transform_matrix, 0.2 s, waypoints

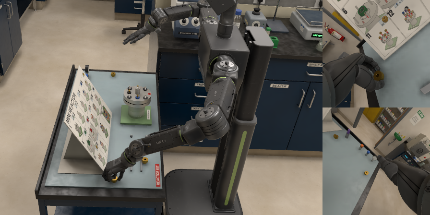R 407 -369 209, 0 -1 -100, 100 1 0, 24, tips 46 87 62, 23 120 82, 4 126 89, -15 122 82, -33 103 72. L 498 443 27, 0 0 -100, -100 0 0, 27, tips 13 -20 104, 20 -60 105, 5 -58 105, -8 -34 55, -18 -33 50. Base. Camera 452 1534 1146, -8 -82 -57, -100 4 8
right matrix: -0.005 1.000 0.002 0.407 1.000 0.005 -0.009 -0.369 -0.009 0.002 -1.000 0.209; gripper: 0.024; thumb: 0.046 0.087 0.062; index: 0.023 0.120 0.082; middle: 0.004 0.126 0.089; ring: -0.015 0.122 0.082; little: -0.033 0.103 0.072
left matrix: 0.003 -1.000 0.002 0.498 -1.000 -0.003 -0.001 0.443 0.001 -0.002 -1.000 0.027; gripper: 0.027; thumb: 0.013 -0.020 0.104; index: 0.020 -0.060 0.105; middle: 0.005 -0.058 0.105; ring: -0.008 -0.034 0.055; little: -0.018 -0.033 0.050
base: 0.000 0.000 0.000

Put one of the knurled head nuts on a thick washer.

right matrix: 0.000 1.000 -0.004 0.408 1.000 0.000 -0.006 -0.370 -0.006 -0.004 -1.000 0.209; gripper: 0.023; middle: 0.004 0.129 0.086; little: -0.034 0.102 0.072
left gripper: 0.019; thumb: 0.013 -0.024 0.104; index: 0.020 -0.056 0.105; middle: 0.005 -0.053 0.105; ring: -0.008 -0.034 0.056; little: -0.017 -0.033 0.049
